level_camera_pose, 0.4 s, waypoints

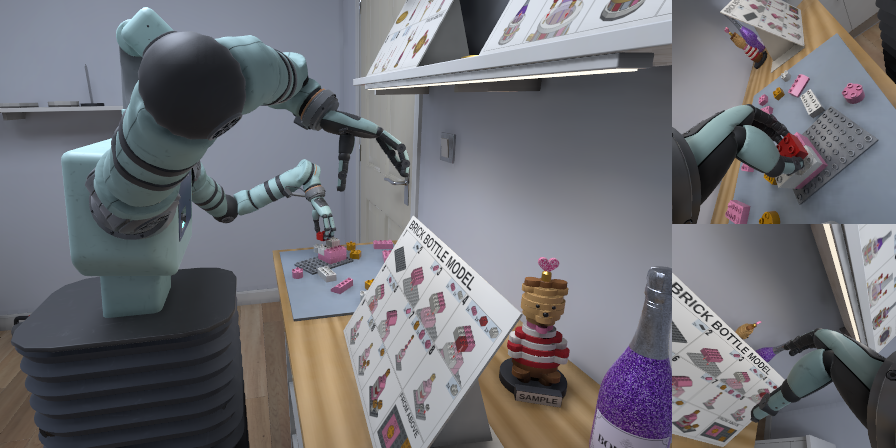R 54 120 643, 21 95 -23, 97 -24 -7, 81, tips 13 -10 103, 18 89 104, 3 89 105. L -47 406 1233, -1 100 1, -62 -1 79, 28, tips 13 -18 105, 18 -59 105, 3 -58 105. Base. Camera 504, 0 29 96, 100 2 0
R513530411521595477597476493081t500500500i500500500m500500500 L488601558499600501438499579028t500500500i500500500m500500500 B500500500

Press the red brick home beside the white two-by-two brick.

R514530411 L488601558499600501438499579013t500491498i500504499m500503499
